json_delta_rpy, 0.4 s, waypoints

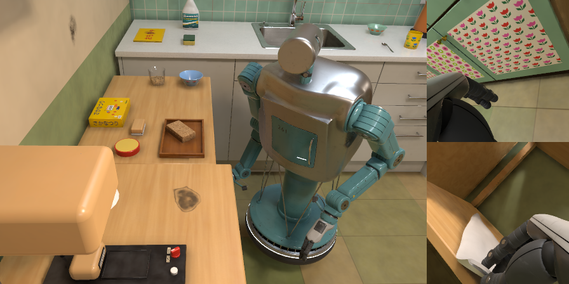R 275 -344 327, 48 -23 -85, 77 -36 53, 4, tips 15 34 125, 26 52 126, 6 53 126. L 290 220 448, 0 0 -100, -100 0 0, 96, tips 15 12 123, 21 -106 124, 4 -106 125. Camera 1169 469 1519, -61 -54 -58, -68 73 3

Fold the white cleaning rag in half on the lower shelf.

{"right": {"position": {"x": 6.9, "y": -2.8, "z": 20.6}, "rotation": {"roll": 0.0, "pitch": 0.1, "yaw": 0.0}, "grip": 0.00, "thumb": {"thumb_x": 1.1, "thumb_y": 15.8, "thumb_z": -4.9}, "index": {"index_x": -3.2, "index_y": -9.1, "index_z": -3.5}, "middle": {"middle_x": -0.7, "middle_y": -6.5, "middle_z": -3.4}}, "left": {"position": {"x": 0.0, "y": 0.0, "z": -0.1}}}
